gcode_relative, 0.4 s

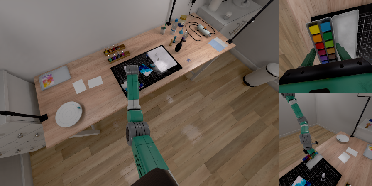R 553 -160 825, 0 0 -100, 100 2 0, 67. Base. Camera 248 -29 1528, 31 -19 -93, -51 -86 0

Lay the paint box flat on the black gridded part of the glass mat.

G91 G1 X19.1 Y-6.7 Z-0.6 A0.0 B0.1 C-0.5 S57.2
M100 (base) 0.0 -0.3 0.0
